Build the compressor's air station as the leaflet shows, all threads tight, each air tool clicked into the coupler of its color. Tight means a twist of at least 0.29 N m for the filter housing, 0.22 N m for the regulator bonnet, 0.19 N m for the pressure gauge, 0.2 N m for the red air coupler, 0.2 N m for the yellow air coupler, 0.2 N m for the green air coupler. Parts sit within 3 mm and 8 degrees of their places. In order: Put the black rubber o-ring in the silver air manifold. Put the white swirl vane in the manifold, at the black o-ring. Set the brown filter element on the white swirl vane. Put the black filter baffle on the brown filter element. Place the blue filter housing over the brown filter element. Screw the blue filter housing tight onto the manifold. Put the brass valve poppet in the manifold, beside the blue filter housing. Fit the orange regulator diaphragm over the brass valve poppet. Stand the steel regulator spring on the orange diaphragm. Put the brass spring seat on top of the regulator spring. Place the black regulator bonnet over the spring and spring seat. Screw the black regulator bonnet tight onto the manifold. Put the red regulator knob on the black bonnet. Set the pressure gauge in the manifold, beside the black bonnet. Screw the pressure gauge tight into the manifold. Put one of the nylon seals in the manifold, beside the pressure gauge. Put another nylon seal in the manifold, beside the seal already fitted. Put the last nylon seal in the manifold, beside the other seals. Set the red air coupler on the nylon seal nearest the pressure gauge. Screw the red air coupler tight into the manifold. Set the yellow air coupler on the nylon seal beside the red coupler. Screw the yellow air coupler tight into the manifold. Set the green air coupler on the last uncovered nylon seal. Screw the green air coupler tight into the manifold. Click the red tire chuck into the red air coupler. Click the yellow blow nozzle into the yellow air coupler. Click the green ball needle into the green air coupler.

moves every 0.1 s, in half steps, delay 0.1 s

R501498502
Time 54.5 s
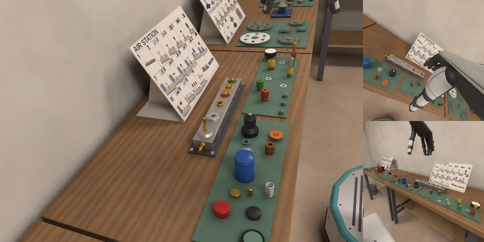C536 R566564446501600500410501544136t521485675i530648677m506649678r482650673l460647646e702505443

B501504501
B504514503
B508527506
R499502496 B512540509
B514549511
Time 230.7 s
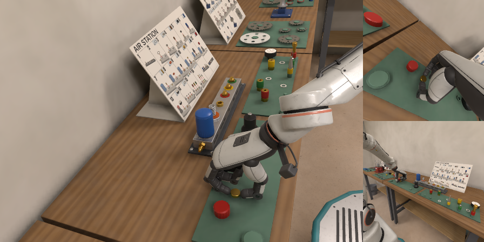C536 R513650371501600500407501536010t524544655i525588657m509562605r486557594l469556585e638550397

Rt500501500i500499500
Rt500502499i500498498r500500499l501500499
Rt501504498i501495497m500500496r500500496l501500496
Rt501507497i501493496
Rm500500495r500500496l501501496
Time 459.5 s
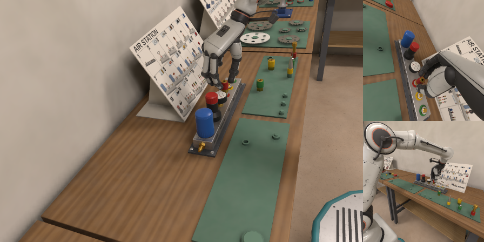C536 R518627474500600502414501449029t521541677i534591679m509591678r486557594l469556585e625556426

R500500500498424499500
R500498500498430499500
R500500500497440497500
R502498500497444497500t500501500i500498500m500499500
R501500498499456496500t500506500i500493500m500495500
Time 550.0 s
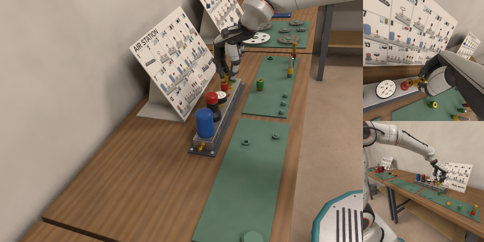C536 R522627486499600498457501590016t521548676i534585678m508585677r486561580l469559573e635550411

R500496500501560498500t501505499i499497499m500498499r501500500
R500496500501528498500t500499500i501500500m500501500
R500496502501508496500i500501500m500501500r500499500
Rt501499500i500502500m500502500
R502498500500472498500t501499500i500503500m500502500
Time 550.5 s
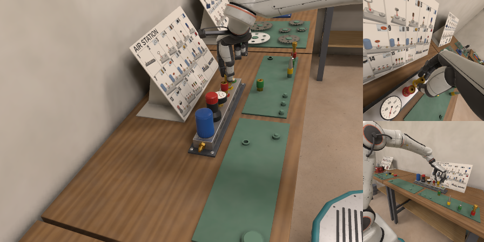C536 R522627486500600499492501600020t520545677i534587678m508586677r486560580l469559573e626553413

R504500499500434500500t501497500i500504500m500504500
R504498501500424502500
R504498501500430502500i500502500r500499502l500499502
R504498499499440502500t500499500i500501500r500498506l501497504
R504496499499444502500r500499505l501497508
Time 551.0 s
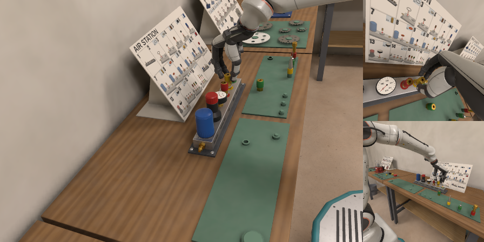C536 R522627485503600500440502580027t521542676i534591678m508590677r486559581l469558574e635551411

R502496501499446502500m501501501r500499509l500499505
R502496501499448504500l500499503
R503498503499448504500r500499506l501500502
R502498501499448502500l501500502
R502498501499448502500r500500502l501500502
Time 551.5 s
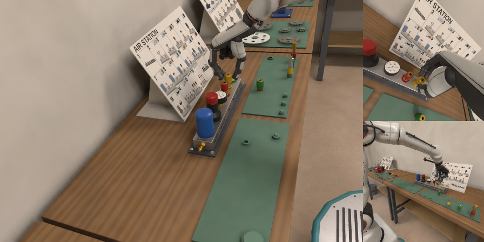C536 R523627485502600501409501541028t521542676i534591678m509592678r486557592l470556581e637550413

R502498501499446502500l500500503
R502498501498444500500
R500500500496440501500l500500502
R500500500496432501500
R502500501498440500500t500504500i500495500m500495500
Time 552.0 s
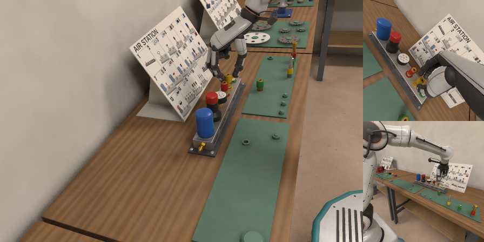C536 R523627485501600502401501488028t521542676i534591678m509592678r486557593l470556584e631553422

R502500500498466499500t500505500i500494500m500494500
R502500500496488499500i499494500m500494500
Rt500501500i499496500m500496500
R502498500498498500500t501507498i499496499m499497498r500500499l501500499
R502498500500496500500t502517495i499492497m499493496r500500496l501500496
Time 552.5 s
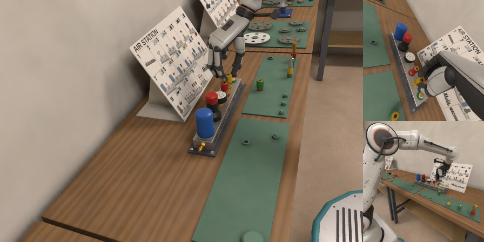C536 R523627485501600501406501465019t521545677i534586679m509586679r486557593l470556585e625557429

Rt502521493i498490496m499491495
Rt502519494m500492497r500500496l501501496
Rt502519494i498490497m500492497r500500496l501501496
Ri498489497r500500496
Rr499501496l500501497
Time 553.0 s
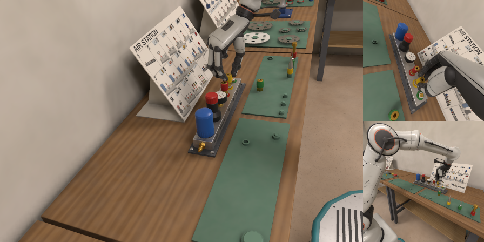C536 R523627485501600501407501464016t521548676i534585678m509584677r486557587l470557578e625557430

Rr499501496l500501497
Rt501518495i499490497r500501496l500501497
Rt501517495m500493497r500501496l500501497
R501496498t501516495i499491497
Rm500494498r499502498l500501498
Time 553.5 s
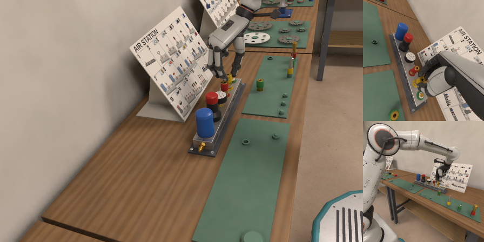C536 R523627485501600501407501464016t521547676i534585678m509584677r486558581l469558574e625557430

Rt501515496i498492497
Rt501514496r499502499
Rr500502499
R501496498500524500500i498493498m499494498
R501498498500554500500t501514496
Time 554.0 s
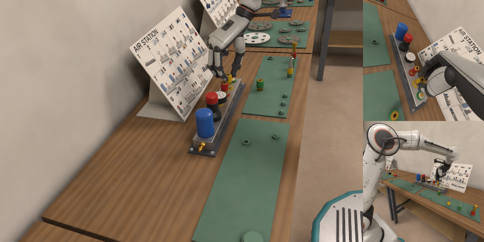C536 R523627485501600501406501466016t521547676i534585678m509585678r486561579l469559572e625557429

R501498498500566500500
R501496498502564501500
R501498498502558501500
R501498498502556501500
R501498498502556500500m500495498
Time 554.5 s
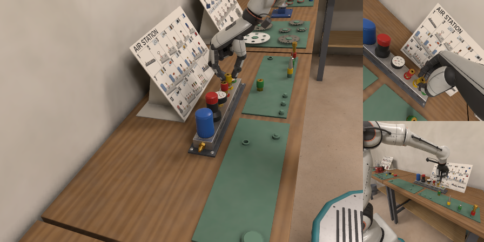C536 R522627485501600499403501522016t520547676i533585678m508585678r486561579l469559572e634552418

R501498498504554499500t502513497
R501498498504554499500
R501498498502552500500
R500498498502552500500
R500498498502554500500t503511497
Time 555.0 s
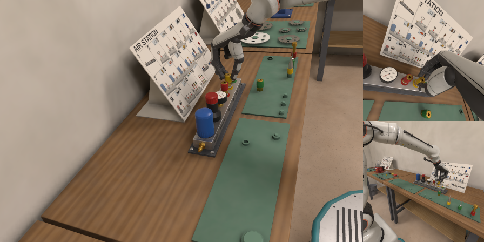C536 R522627485500600499426501567016t520547676i533585678m508585678r486561579l469559572e638550412

R500498500501556498500i499494498m500495498
R500498500501562498500t503510497
R500500500501574498500
R500498500501574498500t501506498i499496499m500497499
R500498500501546498500t500501500i500499500m500499500
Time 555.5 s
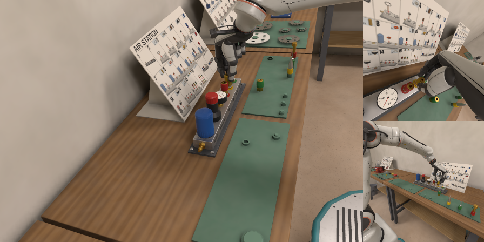C536 R522627486499600498477501597017t520547676i534585678m509585678r486561579l469559572e631551412

R500498500501518498500t500499500i500501500m500501500
R502498500501506498500t500499500i500502500m500502500
R502500500501492498500t501499500i500502500m500502500
R502500500500454498500t501498500i500503500m500502500
R502498501500426498500t501496500i500505500m500505500r500499502l500499502
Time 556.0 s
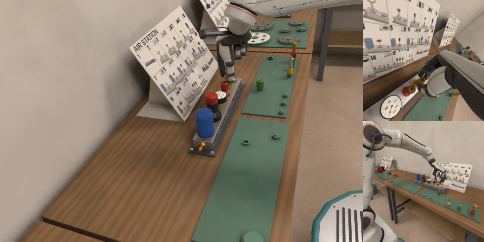C536 R522627486501600500485501599022t520545677i534588679m509588678r486561579l469559572e626553413

R504496501500426502500i500504500r500495505l501496504
R504498501499436502500m500502500r500499507l501497507
R504498501499442502500t501500500r500499505l501499504
R504498501499444502500r500500503l501500503
R504498501499446504500i500499499r500501505l500500502
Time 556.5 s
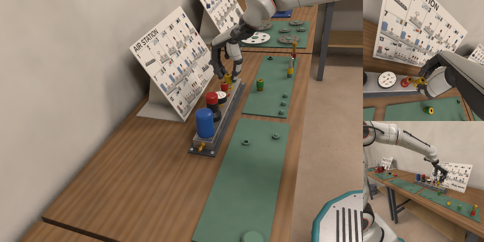C536 R522627485503600500429502570029t521541677i534592679m509592678r486558587l469556578e636550411

R502496501499448504500r499501505l500500502
R502496501499450502500r500500503l500500502
R502498501499450502500r500499502l501500502
R502500501499446502500r500499502l501500502
R500498502499446502500r500499502l501500503
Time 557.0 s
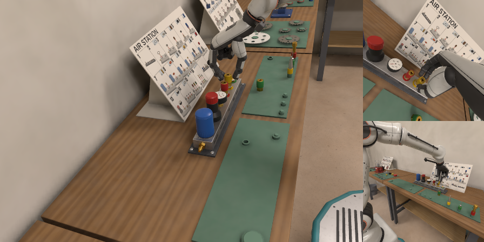C536 R522627485502600501404501528028t521542677i534591678m509591678r486558592l470556582e636551415

R502498501498444500500
R502500501498436499500
R502500500496432499500t500501500m500498499
R502500501496450501500t500505500i500497500m500494499
R502498501496476501500
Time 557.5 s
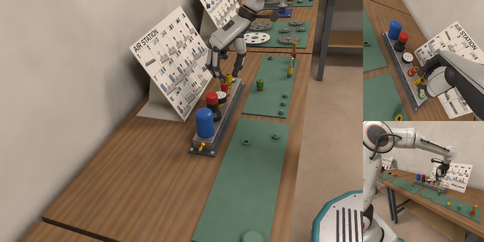C536 R523627485501600502404501471027t521542677i534591678m509590678r486557594l470556584e628555426

R502498500498492499500t500505500i500496500m500496500
Rt500499500i500496500m500501500
R501500498498498500500t500499500
Rt500502499i500501500m500499500
R502498500500518500500t501513497i499497499m500494499r500500498l500500498
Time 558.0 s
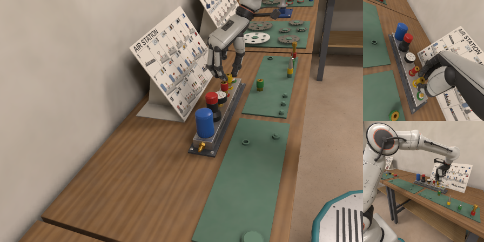C536 R523627485501600501407501464021t521545677i534586678m509587678r486557594l470556584e625557429

R502498500500550500500t502519495i499494498m500491497r500500496l501500496
R501496498500566500500i499492498r500500496
R501496496502564501500t502518494m500492496r500500496l501501496
R501496496502560501500t502519494i498492497r500500496l501501496
R501496496502558501500t502520494i498492497m499491496r500501496
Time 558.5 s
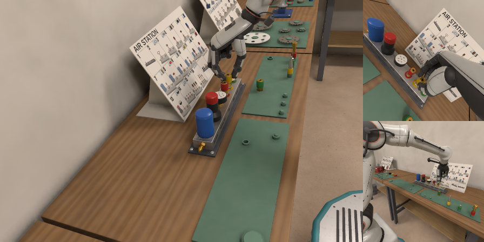C536 R523627485502600499401502511016t521548676i534585678m509585678r486557588l470556579e632553420

R500496498502556501500t503519494r500501496l500501497
R500496498504552499500r500501496l500501497
R500498498504552499500r499501496l500501497
R500498498502552500500
R500498498502552500500t503518495m500492497r499501497l500501498
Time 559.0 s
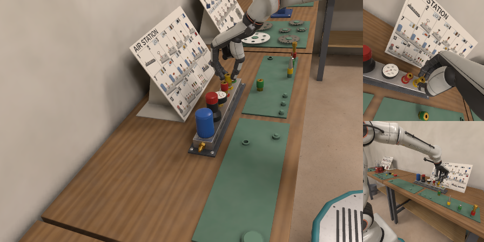C536 R522627485501600499419502558016t521548676i534585677m508585677r486558582l470558574e637550413

R500498498502556500500
R500498498502556500500r500502498l500501499
R500498500502560500500
R500498500501572498500t503516495r500502499
R500498500501576498500t502511497i499495499m500495498
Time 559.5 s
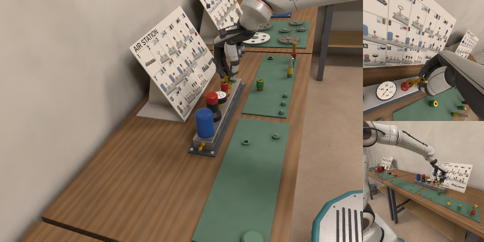C536 R522627486500600498461501592016t521549676i534586677m508585678r486560580l469559572e634551411

R498498500503550497500t500503499i500498499m500498499r500499500
R500498500501522498500t500499500i500501500m500501500
R500498500500506498500t500499500m500502500
R502498500500494498500t501499500i500502500m500502500
R502498500501460498500t501498500i500503500m500502500
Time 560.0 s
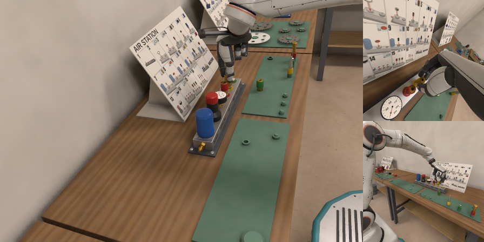C536 R522627486500600499491501600020t520546677i534587678m508587678r486559580l469559572e626553413

R504498501500428500500t500497500i500504500m500504500
R504498501500424502500i500502500
R504496501500434502500t500497500m500502500r500499503l500499502
R504496499499442502500r500496505l501496504
R504496501499444502500r500498508l500499506
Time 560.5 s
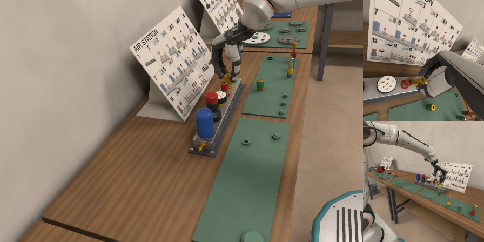C536 R522628485503600500438502578027t521542677i534591678m508591678r486559581l469559574e635551411

R502498501499448504500m501500500l501499504
R502496501499450504500i500501500r500500504
R502498501499450502500r500500503l500500502
R502496501499448502500r500500503l500500502
R502498501499446502500r500500503l500500502
